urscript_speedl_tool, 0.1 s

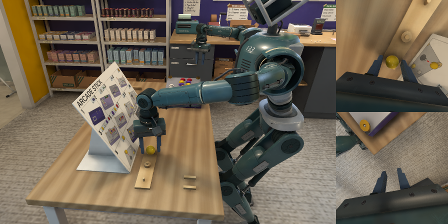R 208 450 1472, 0 100 0, -88 0 47, 29. L -66 543 688, 0 100 0, -99 0 -16, 50. Base. Camera 572, 0 49 87, 100 0 0

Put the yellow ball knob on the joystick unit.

speedl(in_tool([0.000, 0.000, 0.000, 0.00, 0.00, 0.00]), a=5) # right
rq_move(187) # right
speedl(in_tool([0.000, 0.000, 0.000, 0.00, 0.00, 0.00]), a=5) # left
rq_move(140) # left
set_base([0.000, 0.000, 0.00])
